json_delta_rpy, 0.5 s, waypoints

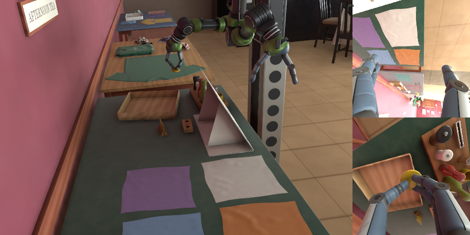R 346 -181 208, 0 -1 -100, -94 34 -1, 4, tips 0 -12 145, 12 9 146, -12 9 147. L 66 556 343, 19 42 -89, -97 23 -9, 126, tips 0 75 145, 12 -74 147, -12 -74 147. Base. Camera 511 1633 743, -7 -90 -42, -99 11 -7

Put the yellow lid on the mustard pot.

{"right": {"position": {"x": -159.5, "y": 38.6, "z": -6.6}, "rotation": {"roll": 0.1, "pitch": 0.0, "yaw": 25.8}, "grip": 0.00, "thumb": {"thumb_x": 0.0, "thumb_y": 10.0, "thumb_z": -4.1}, "index": {"index_x": 0.0, "index_y": -9.0, "index_z": -4.0}, "middle": {"middle_x": 0.0, "middle_y": -9.0, "middle_z": -4.0}}, "left": {"position": {"x": -0.7, "y": -0.6, "z": 0.5}}, "base": {"forward": -0.1, "left": -0.1, "turn_left": 0.0}}
